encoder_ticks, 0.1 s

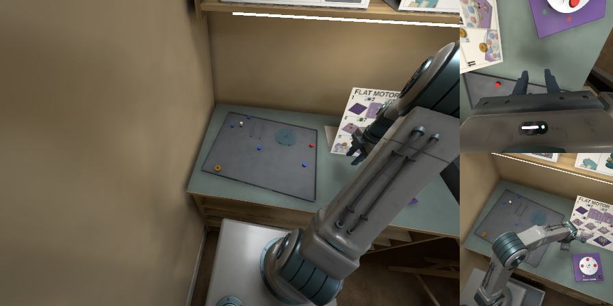R joints 26 27 -6 107 3 46 45, 473 -248 117, 0 -1 -100, -98 -20 1, 34. Torso joints 530. Base. Camera -4 163 683, 59 11 -80, 18 -98 0
2339,2350,1974,3268,2087,2577,2557,34,530,0,0,2048

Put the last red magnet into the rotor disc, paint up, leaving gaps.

2250,2389,1960,3211,2103,2599,2720,34,530,0,0,2048
